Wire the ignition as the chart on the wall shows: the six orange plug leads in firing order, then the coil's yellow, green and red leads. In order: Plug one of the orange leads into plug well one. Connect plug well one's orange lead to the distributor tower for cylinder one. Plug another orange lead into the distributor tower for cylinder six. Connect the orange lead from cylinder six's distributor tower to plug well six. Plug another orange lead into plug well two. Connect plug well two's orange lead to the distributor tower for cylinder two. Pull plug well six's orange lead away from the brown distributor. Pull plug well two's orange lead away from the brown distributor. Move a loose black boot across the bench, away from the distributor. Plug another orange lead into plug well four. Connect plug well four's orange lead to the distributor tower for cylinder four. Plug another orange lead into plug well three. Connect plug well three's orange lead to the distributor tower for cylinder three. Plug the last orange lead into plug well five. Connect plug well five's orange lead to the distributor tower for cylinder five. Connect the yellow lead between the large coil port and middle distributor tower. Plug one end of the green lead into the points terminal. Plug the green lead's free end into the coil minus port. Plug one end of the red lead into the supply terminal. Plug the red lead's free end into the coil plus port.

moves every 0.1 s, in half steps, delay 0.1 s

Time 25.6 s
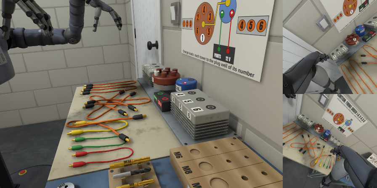C522 R416506386500600500599500511096t515488623i521606624m504606625r487607622l472604602e375514329 L454509487500600500401500489096t515512623i521394624m504394625r487393622l472396602e397518531

hold
Lm500502500
Li498500500m500519499r500511501l500502501
Li496500500m500544485r500542494l502524507
Li495500500m502554462r502563467l506554496
Lm502539457r503549448l507560468
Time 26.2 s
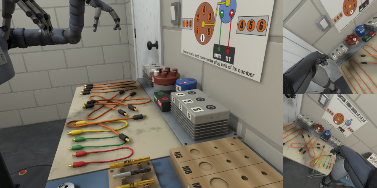C522 R416506386500600500599500511096t515488623i521606624m504606625r487607622l472604602e375514329 L454509487500600500401500489080t515512623i517394624m504441607r488440612l475426609e397518531

Li498500500m502516471r502521458l505536455
Ll501510466
Lm500501494l500499485
Lm500500495r500500498l500499496
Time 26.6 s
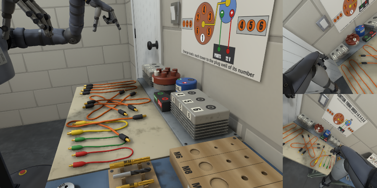C522 R416506386500600500599500511096t515488623i521606624m504606625r487607622l472604602e375514329 L454509487500600500401500489072t515512623i515395624m506457579r490461570l479462564e397518531

Rm500498500 Lr500500498l500499497
Ri498500500m500481499r500489501l500498501 Lr500500498
Ri496500500m500456485r500458494l502476507 Lr500500498
Ri495500500m502446462r502437467l506446496
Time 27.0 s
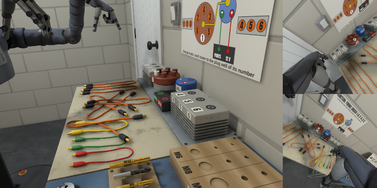C522 R416506386500600500599500511091t515488623i519605624m504582622r487588622l472596606e375514329 L454509487500600500401500489072t515512623i515394624m506456574r490461568l478461559e397518531

Rm502461457r503451448l507440468 Lr500499499l501500500
Ri498500500m502484471l505464455 Lr500499499
Rl501491466
Rm500499494l500501485
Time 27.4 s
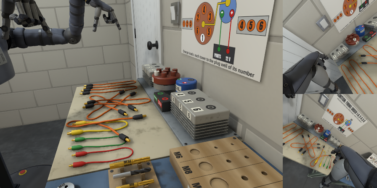C522 R416506386500600500599500511071t515488623i515605624m506543579r490539571l479538565e375514329 L454509487500600500401500489072t515512623i515394624m506457574r490460566l479461559e397518531

Rt500501500i500499500m500500495r500501495 Lt500499500i500501500
R499516502502486500500t500509501i500491501l500500497e475504483 L481512515498512500500t500491502i500509502e488512536
R495540505504464501500t500514501i500488501e435510463 L451532535496530499500t500487501i500512501e468524588
R491556506507450502500t500514499i500485495 L429544553494542500500t500486499i500515496e446532623
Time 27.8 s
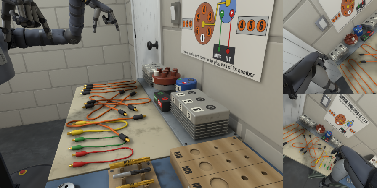C522 R416509386500600501598500519062t515494624i515599625m506543574r490540566l478539560e373514327 L452511489500600499400500496063t515507624i515401625m506457574r490460566l479461559e396519533

R490558509509446502500t500512493i500486489 L422546559492548502500t500489494i500512491e430528626
R491560506509446502500t500513485i500487484e429512470 L421548557493548504500t500489488i501513483e421534614
R495562505507446504500t501510485i501490488e444506481 L423550554493546504500t501489484i501511487e420544594
R497562505507446504500t501511489i501490494 L425550554493546504500t501489488i501510493
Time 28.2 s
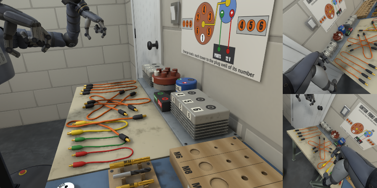C522 R414522388496600505583500555033t516513613i516579611m506543574r490540566l478539559e356517320 L435522501499600495405500530036t516489616i516421611m506457574r490460566l479461559e382525559

R497560505507446504500t501511496i501490499 L425548556493548504500t501488494i501510499
R493560506506446507500t501508499i501495500 L423546556493548506500t500490498i500505500
R494560508504446507500t501506500i501495500 L423546554495548505500t501492500i501505500
R494562508503446505500t500498499i501497499 L425548554495548505500t500501499i501503498r500500499
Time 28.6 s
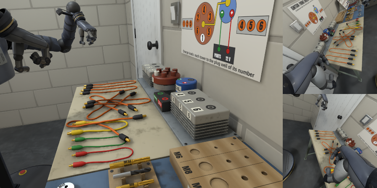C522 R412536390488599506550500587016t517525607i517568608m506543574r490540566l478539559e352520319 L416533514493599492423500564016t517475607i517431608m506457574r490460566l479461559e359537576

R494562508504446507500t500506497i502490496m500500497r500500498l501501498 L425548556496546507500t500495497i502510495m500500497r500500497l500500498
R495544505501460506500t500501500i500499500m500500501r499500500l501500500 L423548556496546507500t500499500i500501500m500500501r500499500l500500501
R499520504500482502500t500502500m500500501r500500501 L423548554496548507500t500498501m500500501r500500501l500500501
Rt500503500i500498500m500500501r500501500 L444534539497536505500t501497499i500503500m500500501r500500501l501500500
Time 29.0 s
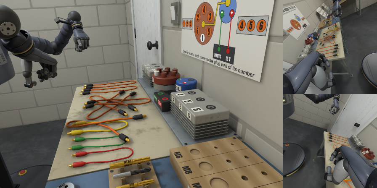C522 R411546391483598504524500597011t517527606i518563607m506543574r490540565l479539559e357525321 L402542524487599492446500584011t517472606i518436606m506457574r490460565l479461559e345540583

Rt500501500i499502500r500501500 L474514519499516502500t501500500i499499501l501500500
Ri499502501 Ll500501500
R501500498r500500501 Lt500502501m500500501l500500501
Li500499500
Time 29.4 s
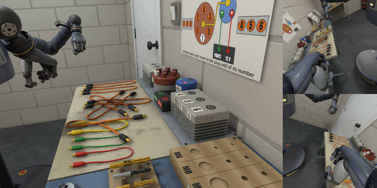C522 R411546391483598504524500597011t517529606i517566608m506543574r490541566l479539559e357526321 L397545527485599492456500590011t518472606i517434608m506457574r490460566l479461560e337540585

L498500500 B500500497
B500500488
B500500476
L501500498 B500500464
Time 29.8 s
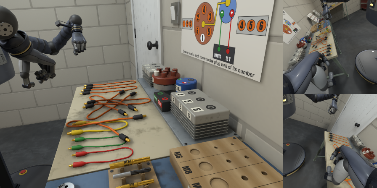C522 R409546388483598505527500596011t517528606i517566608m506543574r490540566l479539559e353526319 L399546525485599493459500591012t518472606i518434608m506457575r490460566l479461560e341540584

R499500496 B500500454
L501500497 B500500445
B500500437
L499500498500502500500 B500500431
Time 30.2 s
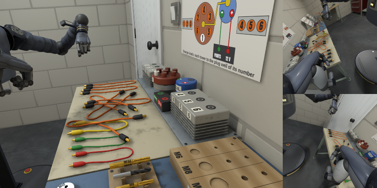C522 R397546372484598507542500591011t517528606i517566608m506543574r490540566l479539559e331526313 L410546508484599495474500597012t518472606i518434608m506457575r490460566l479461560e362540576

R499500498 B500500426
L499498498 B500500423
B500500422
B500500423
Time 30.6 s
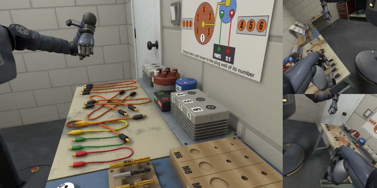C522 R377546352486598511562500579011t517528606i517566608m506543574r490540566l479539559e298526311 L420545483483599499498500600012t518472606i518434608m506457575r490460566l479461560e390540560

L500500500 B500500426
B500500430
B500500436
B500500444
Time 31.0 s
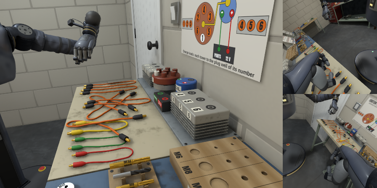C522 R356546341489598513576500565011t517528606i517566608m506543574r490540566l479539559e275526314 L424546460483599503517500599012t518472606i518434608m506457575r490460566l479461560e407540544

B500500454
L500500503 B500500464
R502500501 B500500475
R503500502 L501500503 B500500487
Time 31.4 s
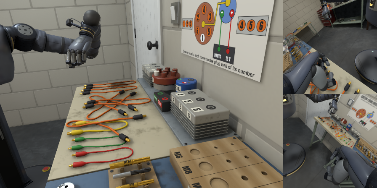C522 R341546335491598515584500554011t517528606i517566608m506543574r490540566l479539559e253526321 L424545444484599505530500595012t518472606i518434608m506457575r490460566l479461560e420540527

L501500503500498500500 B503500496
B511500500
B522500501
B534500501
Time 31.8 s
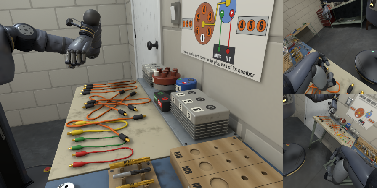C522 R343545332491599514584500554011t517528606i517566608m506543574r490540566l479539559e256526318 L427545441484599505530500595012t518472606i518434608m506457575r490460566l479461560e424540524

B544500501
B553500500
B559500500
B563500500
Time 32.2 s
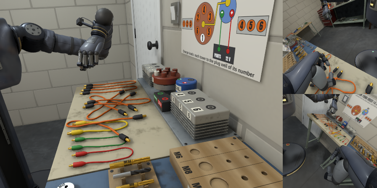C522 R359546321491599515584500554011t517528606i517566608m506543574r490540566l479539559e269526309 L442545429484599505530500595012t518472606i518434608m506457575r490460566l479461560e436540514

B565500501
B565500500
B563500500
B558500500
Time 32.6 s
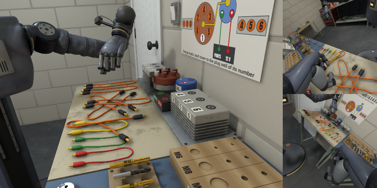C522 R384546301491598515584500554011t517528606i517566608m506543574r490540566l479539559e296526288 L468546410484599505530500595012t518472606i518434608m506457575r490460566l479461560e464540493

B551500500
B542500500
B532500500
B521500500
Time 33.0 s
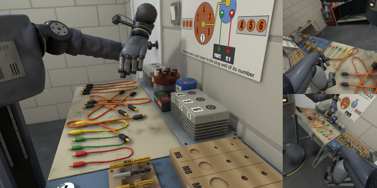C522 R398546290490598515584500554011t517528606i517566608m506543574r490540566l479539559e309526278 L482546399483598505530500595012t518472606i518434608m506457575r490460566l479461560e477540484

L495498504 B510500501
B502500505
B499500514
B499500525
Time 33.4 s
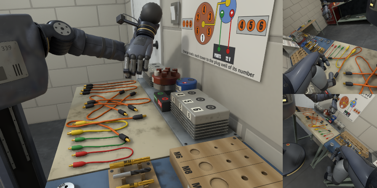C522 R402546289491598515583500555011t517528606i517566608m506543574r490540566l479539559e316526274 L484545399484599505528500596012t518472606i518434608m506457575r490460566l479461560e480540482

R504500501 B500500536
L503502502 B500500546
B500500555
B500500562
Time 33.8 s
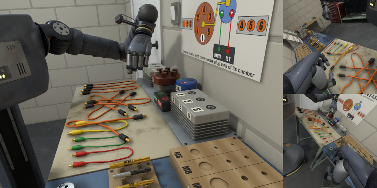C522 R418546295489598513575500566011t517528606i517566608m506543574r490540566l479539559e334526268 L484546415483599503515500599012t518472606i518434608m506457575r490460566l479461560e468540497

R500500503 B500500568
R501500501 B500500573
L501500501 B500500577
B500500579
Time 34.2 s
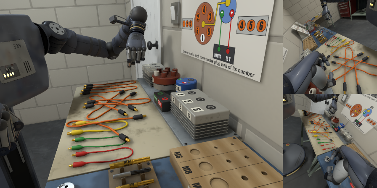C522 R441546309486598510559500581011t517528606i517566608m506543574r490540566l479539559e364526265 L479546441483599499494500600012t518472606i518434608m506457575r490460566l479461560e446540517

B500500580
B500500579
B500500576
B500500571
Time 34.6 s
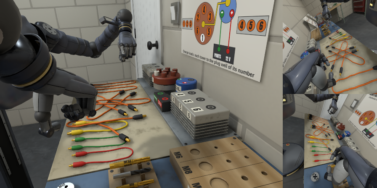C522 R462546330484598507538500592011t517528606i517566608m506543574r490540566l479539559e398526268 L468546467484599495470500595012t518472606i518434608m506457575r490460566l479461560e417539533

B500500566
B500500560
B500500552
B500500542
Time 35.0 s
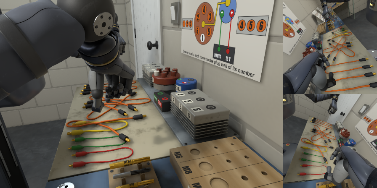C522 R474546349483598504521500598011t517528606i517566608m506543574r490540566l479539559e422526277 L454546484485599492453500588012t518472606i518434608m506457575r490460566l479461560e393539540

B500500532
L502500498 B500500522
R497500496 B500500511
L502498498
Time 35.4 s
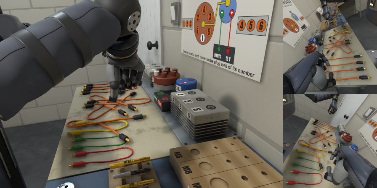C522 R477546356483598502514500599011t517528606i517566608m506543574r490540566l479539559e431526281 L449546491486599491447500585012t518472606i518434608m506457575r490460566l479461560e383540542

hold
L500500498
hold
hold
hold
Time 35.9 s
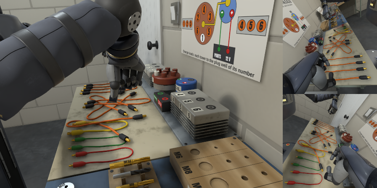C522 R477546356483598502514500599011t517528606i517566608m506543574r490540566l479539559e431526281 L449546490486599491447500585012t518472606i518434608m506457575r490460566l479461560e384540541

R500494500 L500494500
R500482500e500482500 L500482500e500482500
R500464500e500464500 L500464500e500464500
R498452500e500456500 L500452500e502454500
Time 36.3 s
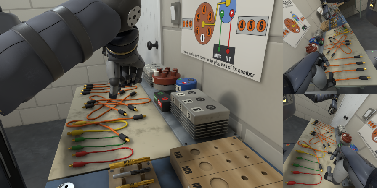C522 R477541356483598503514500599011t517528606i517566608m506543574r490540566l479539559e431522281 L449541490485599491447500585012t518472606i518434608m506457575r490460566l479461560e384536541

R498446500e504456501 L498446500e506454499
R500452500e502458502 L500452500e502456500
R502458500e500458500 L500458500e500456500
R500462500e498458498 L500462500e498458500
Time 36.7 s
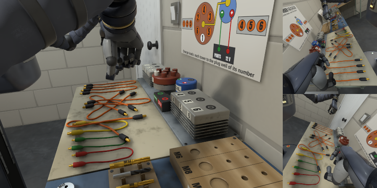C522 R477531356483598503514500599011t517528606i517566608m506543574r490540566l479539559e431513281 L449531490486599491447500585012t518472606i518434608m506457575r490460566l479461560e385526541

R500470500e495458497 L500470500e494462501
Re495474497 Le494478499
R500498500
L500500500
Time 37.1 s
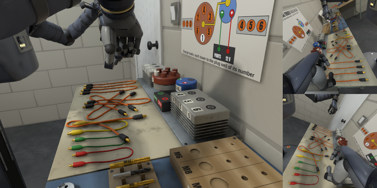C522 R477527356483598502514500599011t517528606i517566608m506543574r490540566l479539559e431507281 L449527490486599491447500585012t518472606i518434608m506457575r490460566l479461560e384521541

R500498500
hold
E502501
E519507
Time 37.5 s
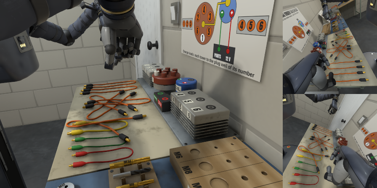C522 R477527356483598502514500599011t517528606i517566608m506543574r490540566l479539559e431507281 L449527490486599491447500585012t518472606i518434608m506457575r490460566l479461560e384521541

E545516
E569524
E575526
E558520
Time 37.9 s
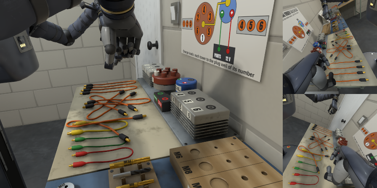C522 R477527356483598502514500599011t517528606i517566608m506543574r490540566l479539559e431507281 L449527490486599491447500585012t518472606i518434608m506457575r490460566l479461560e384521541

hold
hold
hold
hold
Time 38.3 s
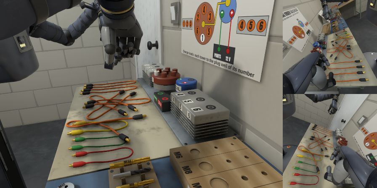C522 R477527356483598502514500599011t517528606i517566608m506543574r490540566l479539559e431507281 L449527490486599491447500585012t518472606i518434608m506457575r490460566l479461560e384521541

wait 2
R501532488 L521526470503492495500
R501566476 L542552437506484491500
R500586471 L551560425508480490500
R501584476 L551558425509480488500
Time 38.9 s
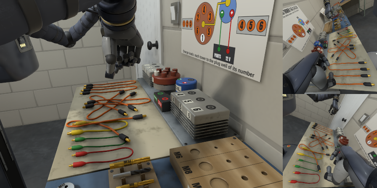C522 R477536353483598502514500599011t517528606i517566608m506543574r490540566l479539559e425505278 L455534482490599493441500581012t518472606i518434608m506457575r490460566l479461560e389526538

R501552486 L550558429509480488500
R499516496 L549560431509480488500
L551560431511480488500
R500500502 L552560429510480490500
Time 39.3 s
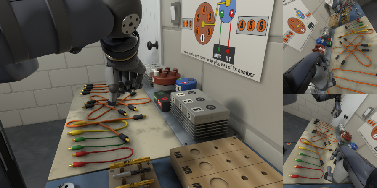C522 R477545350483598503514500599011t517528606i517566608m506543574r490540566l479539559e423504277 L466547467498600499430500571012t518472606i518434608m506457575r490460566l479461560e399536530

L550560427510482490500
L546560430510482490500
L537564440508482490500
L528568453506486489500
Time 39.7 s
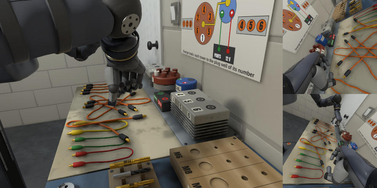C522 R477546350483598502514500599011t517528606i517566608m506543574r490540566l479539559e423505277 L477560452504600507421499561012t518472606i518434608m506457575r490460566l479461560e409545518

L517570469504488489500
L508568481502490490500
L504544491
L501516496
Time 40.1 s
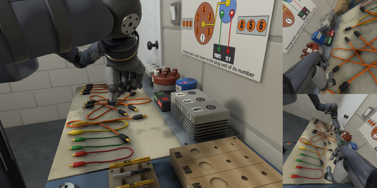C522 R477545350483598502514500599011t517528606i517566608m506543574r490540566l479539559e423505277 L480574446510599510416503554012t518472606i518434608m506457575r490460566l479461560e406552513

hold
hold
L500512500495504503500
L498522500490506508500
